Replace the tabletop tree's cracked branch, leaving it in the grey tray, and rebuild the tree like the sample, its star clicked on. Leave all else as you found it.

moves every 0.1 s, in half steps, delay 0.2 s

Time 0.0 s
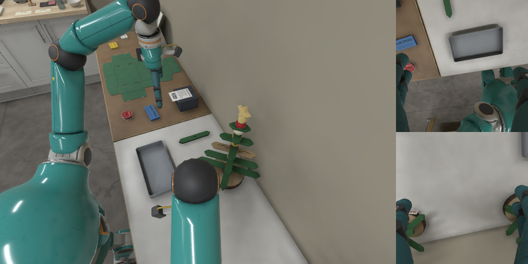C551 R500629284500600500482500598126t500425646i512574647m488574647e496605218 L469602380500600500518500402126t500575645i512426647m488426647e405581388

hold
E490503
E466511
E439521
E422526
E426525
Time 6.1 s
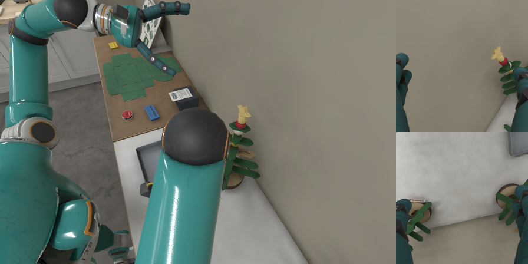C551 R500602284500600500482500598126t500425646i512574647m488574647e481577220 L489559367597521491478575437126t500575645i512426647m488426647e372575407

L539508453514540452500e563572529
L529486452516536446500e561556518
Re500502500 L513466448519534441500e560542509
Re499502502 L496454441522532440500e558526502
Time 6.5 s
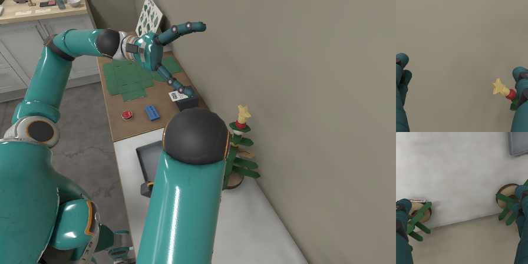C551 R501602284500600500482500598126t500425646i512574647m488574647e481577220 L498564356591492459487588454126t500575645i512426647m488426647e384592415

L481448436523532442500e553510497
L472462425531534444500e556502493
L466476423535534450500e553494490
L464494423540534455500e550488487
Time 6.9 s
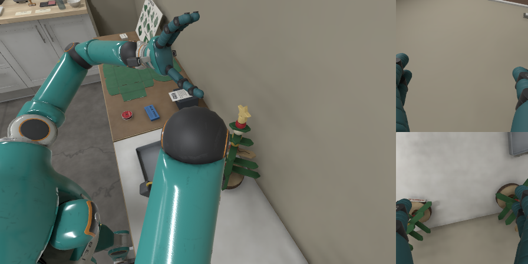C551 R500602284501600500482500598126t500425646i512574647m488574647e481577220 L497554342568465435518593469126t500575645i512426647m488426647e397598416

L464514423545532461500e546480484
L465536425551532467500e545474482
L471554433556530471500e543470479
L481568444559528476500e538464478
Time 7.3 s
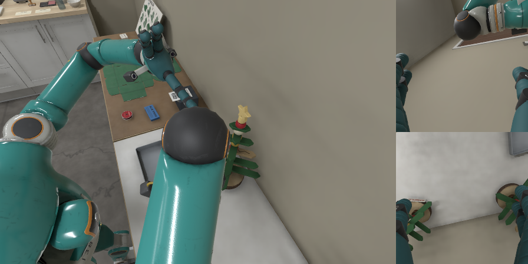C551 R500602284501600500482500598126t500425646i512574647m488574647e481577220 L489552324536470412545588488126t500575645i512426647m488426647e408596413

L485578458562524479500
L489584472565522484500
L497584489568518488500
L503578505567514490500e521450471
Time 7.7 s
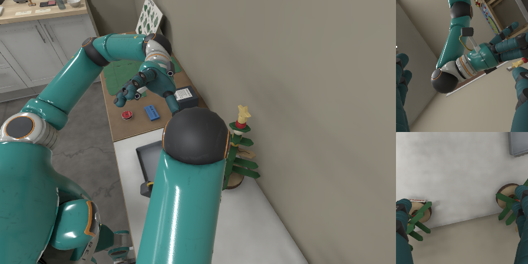C551 R501602284500600500482500598126t500425646i512574647m488574647e481578220 L483568311512508401562577514126t500575645i512426647m488426647e417589408

L503570520564510494500e513446470
L502558530559506496500e508450471
L500546537556504500500e506454473
L499536546552502500500e503456474
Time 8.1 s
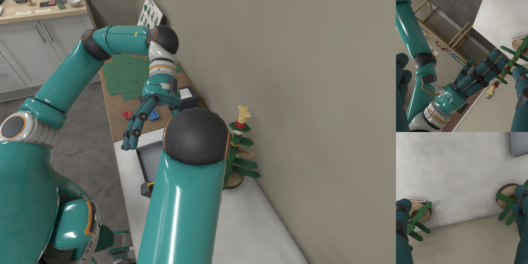C551 R501602284500600500482500598126t500425646i512574647m488574647e481578220 L483587312504554416571558540126t500575645i512426647m488426647e422579402

L498528549549500502500e498458477
L494516550545500503500e494460477
L490508549541498503500e492460477
L490502547536496504500e490462478
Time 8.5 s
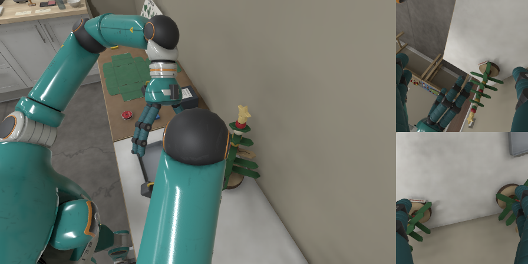C551 R501602284500600500482500598126t500425646i512574647m488574647e482578220 L483596323502583444572538559126t500575645i512426647m488426647e422569396

L490502547534496506500e493470481
L489496545530496505500e490474485
L490490541526496503500e489476486
L489488536524496503500e487476486
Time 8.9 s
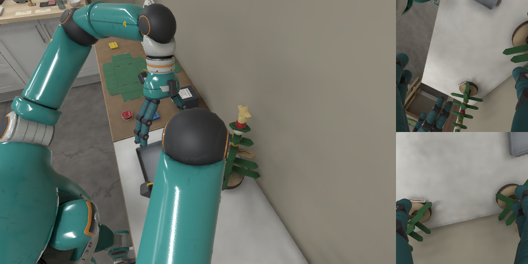C551 R500602284500600500482500598126t500425646i512574647m488574647e482578220 L481598334500595469569522569126t500575645i512426647m488426647e420562392

L490494535522494504500e491482489
L490486528518494501500
L493494525516496503500
L494492519512498501500
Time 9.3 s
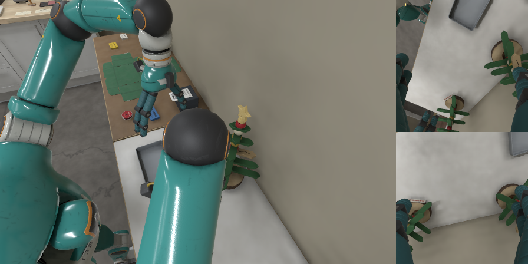C551 R500602284501600500482500598126t500425646i512574647m488574647e481577220 L478595344499599487566510574126t500575645i512426647m488426647e417557389

L496492513508498500500e495490494
L497496510506498502500e495490494
L497498503
hold
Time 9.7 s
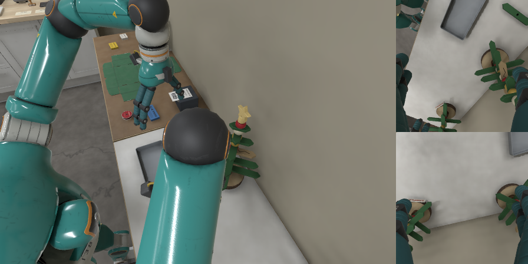C551 R501602284500600500482500598126t500425646i512574647m488574647e481578220 L477594348498600496564504577126t500575645i512426647m488426647e416555388

hold
hold
R502498499501488498500t500508500i500492500m500492500e495488494 L500498500t500492500i500509500m500509500
R504494499501474496500t500512500i500488500m500488500e491478489 L500496500t500488500i500512500m500512500
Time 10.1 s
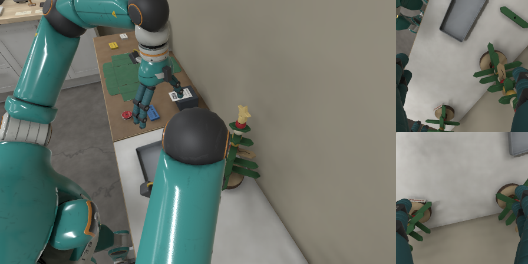C551 R501602284500600500482500598126t500425646i512574647m488574647e481578220 L477593349497600498564503577126t500575645i512426647m488426647e416554388

R507492498504468495500t500511500i500489500m500489500e488472484 Lt500489500i500511500m500511500
R509492498504466493500t500509499i500490499m500490499e485472481 Lt500491499i500511499m500511499
R509490498504464493500t500507500i500489500m500489500e484470483 Lt500493500i500511500m500511500
R509490498504462493500t500506500i500489500m500489500e484474483 Lt500494500i500511500m500511500
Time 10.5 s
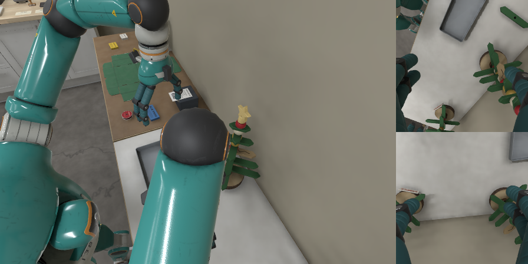C551 R502601284503600502464499593108t500437646i512562647m488562647e480574218 L477593349497600498564504577108t500563646i512438647m488438647e416554387

R511494497506462495500t500506500i500488500m500488500e492488483 Lt500494500i500512500m500512500
R511488499506462493500t500507500i500489500m500489500 Lt500493500i500512500m500512500
R511494497506464495500t500507500i500489500m500489500 Lt500493500i500512500m500512500
R509490496507464496500t500508500i500488500m500488500 Lt500492500i500512500m500512500
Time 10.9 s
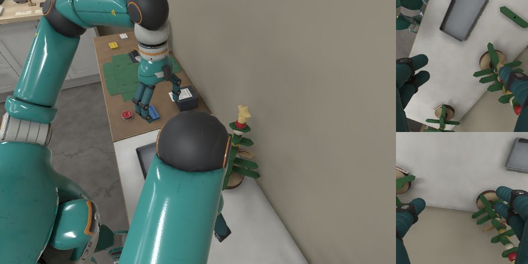C551 R504599284507599507438499579087t500445646i512548647m488548647e476568214 L477593349498600498564503577086t500556646i512452647m488452647e416554387

R509490496507464496500t500508500i500488500m500488500 Lt500491500i500512500m500512500
R509492498506464495500t500509500i500490500m500490500 Lt500491500i500512500m500512500
R509492498507464496500t500509500i500495500m500495500 Lt500491500i500505500m500505500
R511492499507462498500t500509500i500497500m500497500 Lt500490500i500505500m500505500
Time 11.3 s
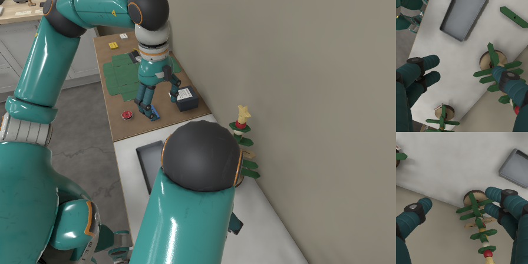C551 R506597283508599514419498558064t500454646i512535647m488535647e477570212 L477593349498600498564503577063t500546646i512466647m488466647e416554387

R511492497507462498500t500507500 Lt500488500
R511492497507464498500t500504499i500494499m500494499 Lt500499500
R509492496509464498500t500503500i500499500m500499500e502504494 Lt500492498i500508498m500508498
R509492498509464498500t500505499i500497499m500497499 Lt500498500i500501500m500501500
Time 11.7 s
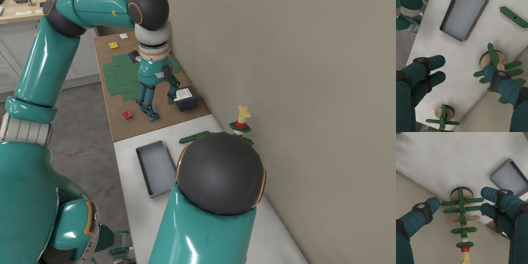C551 R508595283505598521405497533051t500463646i512531647m488531647e479573210 L477593349498600498564504577045t500534646i512471647m488471647e416554388

R511492497506464500500t500512498i500493499m500493499 Lt500489498i500506499m500506499
R511492499506464500500t500502500i500500499m500500499 Lt500498501i500497501m500497501
R510492501508468500500t500500501i500503501m500503501
R509494498506472502500i500505501m500505501 Lt500502501
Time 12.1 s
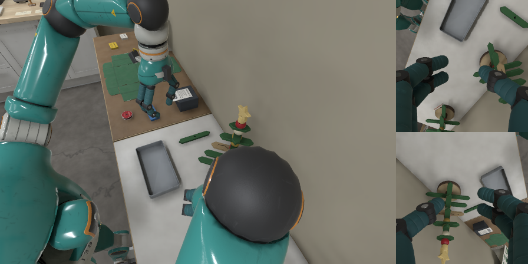C551 R510593282498596527400497505038t500471644i512526646m488526646e479575210 L477593349498600498564503577035t500528645i512476646m488476646e416554387

R504498499502484501500
hold
R500500500 Li500499500m500499500
hold
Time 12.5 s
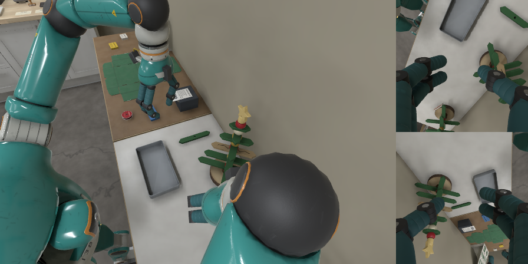C551 R512592282493595530401496488044t500469646i512530647m488530647e480576212 L477593349497600498564503577039t500529646i512473647m488473647e416554387

B501500501
B506498509
B515496524
B526494540
B536492553
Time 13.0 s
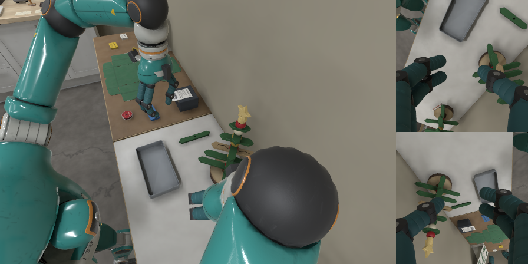C551 R513592284493595530401497486044t500469646i512530647m488530647e482576213 L476593350498600498562503578040t500529646i512472647m488472647e416554388

B542490562
B544490566
B543490565
B540491560
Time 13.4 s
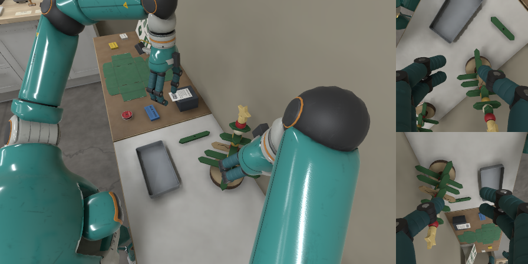C551 R527592305487595528405496470044t500469646i512530647m488530647e505576228 L480593364498600497548504588040t500529646i512472647m488472647e414554390

B533493550
B524495537
B513497521
hold
